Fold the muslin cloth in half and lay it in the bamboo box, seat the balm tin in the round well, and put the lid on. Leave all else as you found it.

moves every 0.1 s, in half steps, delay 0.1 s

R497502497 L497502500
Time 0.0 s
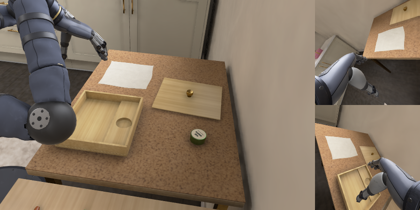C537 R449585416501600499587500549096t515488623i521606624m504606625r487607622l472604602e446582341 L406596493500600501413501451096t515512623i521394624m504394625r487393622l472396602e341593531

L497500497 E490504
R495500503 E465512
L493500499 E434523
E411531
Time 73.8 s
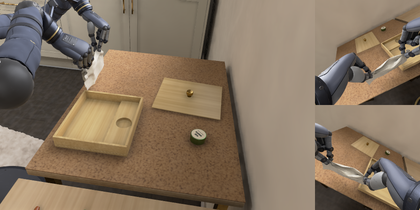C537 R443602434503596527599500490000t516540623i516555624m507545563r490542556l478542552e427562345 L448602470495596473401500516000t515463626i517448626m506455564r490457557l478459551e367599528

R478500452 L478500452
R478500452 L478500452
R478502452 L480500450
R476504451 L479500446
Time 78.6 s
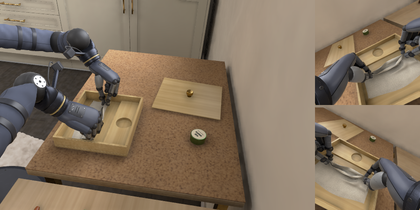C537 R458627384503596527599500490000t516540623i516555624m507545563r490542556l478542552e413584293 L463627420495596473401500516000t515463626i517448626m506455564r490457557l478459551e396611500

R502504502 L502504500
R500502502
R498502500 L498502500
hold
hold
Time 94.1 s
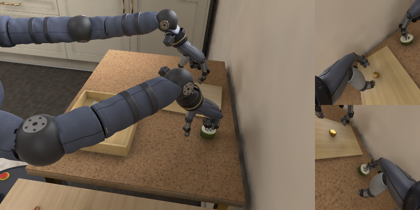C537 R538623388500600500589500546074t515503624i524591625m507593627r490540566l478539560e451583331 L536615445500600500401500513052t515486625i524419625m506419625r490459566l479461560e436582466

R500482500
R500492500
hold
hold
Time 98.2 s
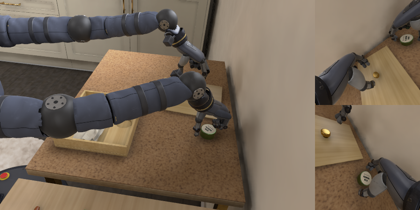C537 R547630394500600500589500546073t515503624i524591625m507591626r490540566l478539560e453586351 L536615445500600500401500514052t515486625i524419625m506419625r490459566l479461560e436582466

hold
Rt500505500i500495500m500495500
hold
Rt500505500i500495500m500495500
Rt500505500i500495500m500495500
Rt500505500i500495500m500495500
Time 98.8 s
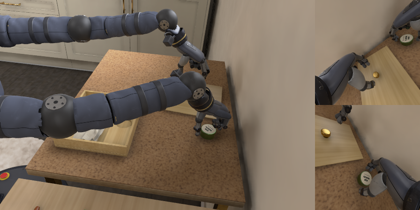C537 R547630394500600500589500546064t515508624i523586625m507586626r490540566l478539560e453586351 L536615445500600500401500514052t515486625i524419625m506419625r490459566l479461560e436582466

Rt499504500i500495500m500495500
Rt499504500i500495500m500495500
Rt500504500i500495500m500494500
Rt500504500i500495500m500494499
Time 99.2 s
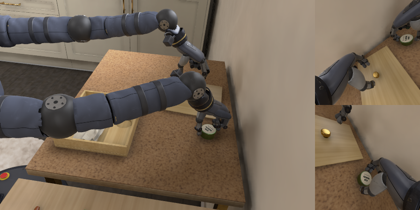C537 R547630394500600500589500546052t515513624i523580625m507580626r490540566l478539560e453586351 L536615445500600500401500514052t515486625i524419625m506419625r490459566l479461560e436582466

Rt500504500i500495500m500494500
Rt500504500i500495500m500494500
Rt500499500i500495500m499500500
Rt500506500i500498500m500498499
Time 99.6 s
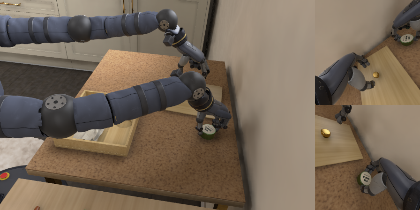C537 R547630394500600500589500546043t515516625i524574625m507574626r490540566l478539560e453586351 L536615445500600500401500514052t515486625i524419625m506419625r490459566l479461560e436582466

Rt501513498i500496499m500495498r500500497l501500497
Rt502520496i499494498m500492497
Rt502518497r500500497
Rt501518497i499490499m499490498r500500497l501500498
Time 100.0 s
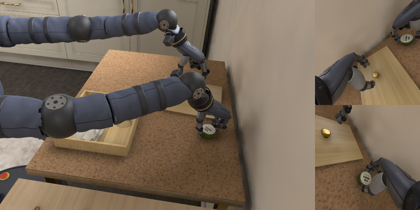C537 R547630394500600500589500546041t515518624i524574625m506574625r490540563l479539557e453586351 L536615445500600500401500514052t515486625i524419625m506419625r490459566l479461560e436582466

Ri499490499l501500498
Rr500500497l500500498
Rm500490497r500500497l500500498
hold
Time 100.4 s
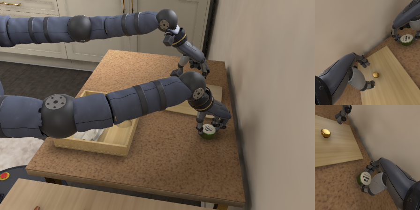C537 R547630394500600500589500546041t515518624i524573626m506573626r490540560l479539555e453586351 L536615445500600500401500514052t515486625i524419625m506419625r490459566l479461560e436582466

Rr500501497l500501498
hold
R500498500
R500492500r499501499l500501499
R500486500
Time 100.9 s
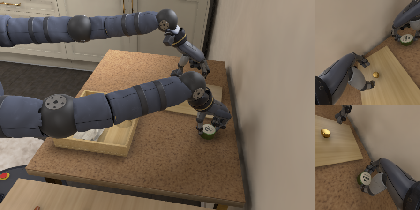C537 R547630394500600500589500546041t515518625i524573626m506573625r490541557l479540552e453586351 L536615445500600500401500514052t515486625i524419625m506419625r490459566l479461560e436582466

R498484500
R498482500r500502499l500501499
R498480500
R498476500
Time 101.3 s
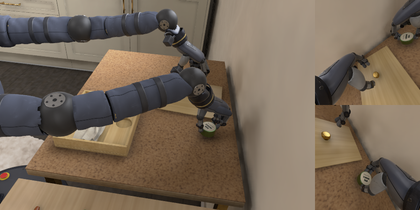C537 R547627394500600500589500546041t515517625i524573626m506573625r490542556l478541551e453584351 L536615445500600500401500514052t515486625i524419625m506419625r490459566l479461560e436582466

R498474500
R496474501
R494474501500498500500
R490472501500494500500
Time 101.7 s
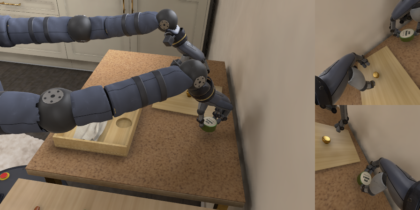C537 R546621394500600500589500546041t515517625i524573626m506573625r490543556l478542551e453581350 L536615445500600500401500514052t515486625i524419625m506419625r490459566l479461560e436582466

R482470502500490500500e499482474
R472468502500488500500
R464468501500488502500
R458472503502488502500
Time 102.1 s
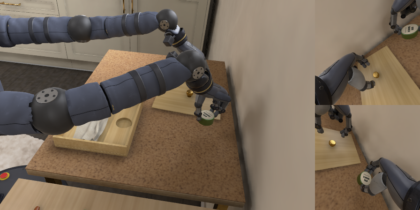C537 R542615395500600499585500552041t515517625i524573626m506573625r490543556l478542551e453578344 L536615445500600500401500514052t515486625i524419625m506419625r490459566l479461560e436582466

R454478504502486500500
R450486502500484500500
R448494503500482502500
R444498505500480502500
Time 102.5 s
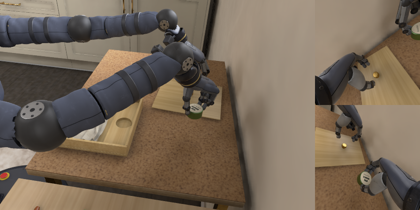C537 R532610395501600500579500561041t515517625i524573626m506573625r490543556l478542551e451577333 L536615445500600500401500514052t515486625i524419625m506419625r490459566l479461560e436582466

R440500506500478500500e488502453
R436500506500478500500
R432498507500478502500
R430500507500476502500
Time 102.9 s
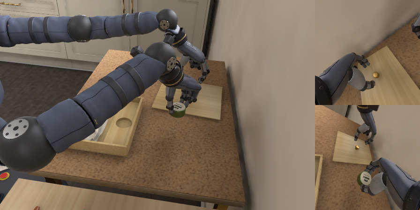C537 R519610396501600500569499573041t515517625i524573626m506573625r490543556l478542551e449579322 L536615445500600500401500514052t515486625i524419625m506419625r490459566l479461560e436582466

R430502507500476502500
R432502505500478502500
R436502504500478502500e488502473
R440502506500478500500e489498477
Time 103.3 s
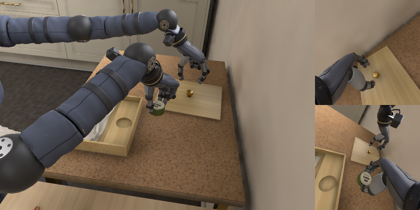C537 R504610397500600500555500584041t515517625i524573626m506573625r490543556l478542551e446581314 L536615445500600500401500514052t515486625i524419625m506419625r490459566l479461560e436582466

R446502507500480500500
R454502506500482502500
R462502505500484502500
R466506504500488502500t500518496i499491498m500491498
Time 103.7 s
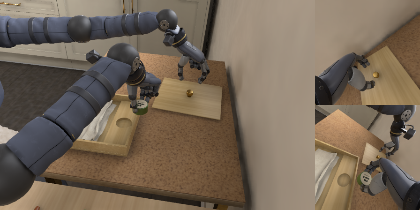C537 R492611398500600500541500591041t515517625i524573626m506573625r490543556l478542551e444581309 L536615445500600500401500514052t515486625i524419625m506419625r490459566l479461560e436582466

R471508506500492500500
R474512503500494500500
R478514503500496502500
R482514502500496502500
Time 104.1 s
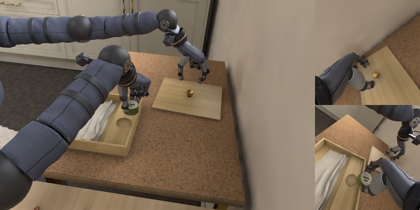C537 R485613399500600500534500594041t514517624i524573625m506573626r490543556l478542551e443583307 L536615445500600500401500514052t515486625i524419625m506419625r490459566l479461560e436582466

R484514502500496500500
R486514502500496500500
R488512502
R492510501500498500500
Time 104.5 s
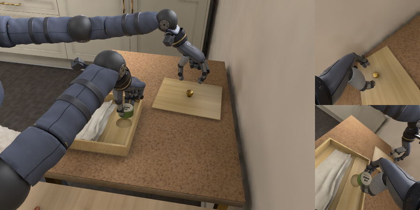C537 R481616400500600500532500595041t514517624i524573625m506573626r490543556l478542551e442585306 L536615445500600500401500514052t515486625i524419625m506419625r490459566l479461560e436582466

R494508501
R496506501500498500500
R498502500
hold
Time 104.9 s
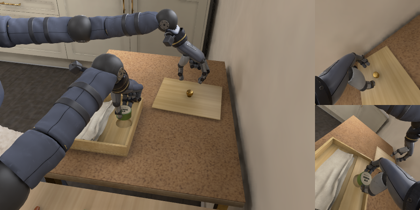C537 R480618400500600500530500595041t514517624i524573625m506573626r490543556l478542551e442586306 L536615445500600500401500514052t515486625i524419625m506419625r490459566l479461560e436582466

hold
R498502500t502519496
R498506500
R500510500
R500512500
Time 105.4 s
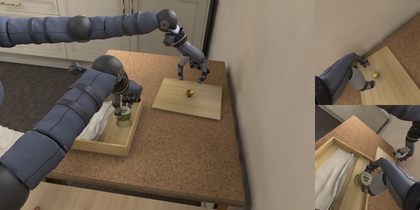C537 R480619400500600500530500595041t515518624i524573625m506573626r490543556l478542551e442586306 L536615445500600500401500514052t515486625i524419625m506419625r490459566l479461560e436582466

R498516500
R498516500
R500514500
R500512500
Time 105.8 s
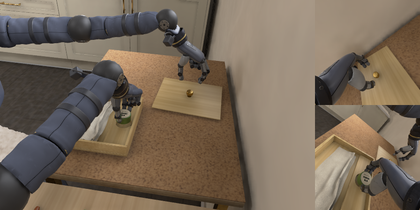C537 R479622400500600500530500595041t515518624i524573625m506573626r490543556l478542551e442588305 L536615445500600500401500514052t515486625i524419625m506419625r490459566l479461560e436582466

R498510500
R498508502
R500504502
hold
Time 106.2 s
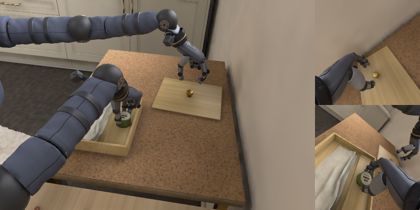C537 R479625400500600500530500595041t515518624i524573625m506573626r490543556l478542551e441589305 L536615445500600500401500514052t515486625i524419625m506419625r490459566l479461560e436582466

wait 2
R500500500
R500502498
R500506498
R500506500
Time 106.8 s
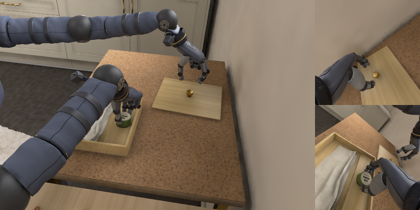C537 R479625400500600500530500595041t515518624i524573625m506573626r490543556l478542551e441589305 L536615445500600500401500514052t515486625i524419625m506419625r490459566l479461560e436582466

R500506500
R498506500t502518497i498491498
R498506500
R500506500
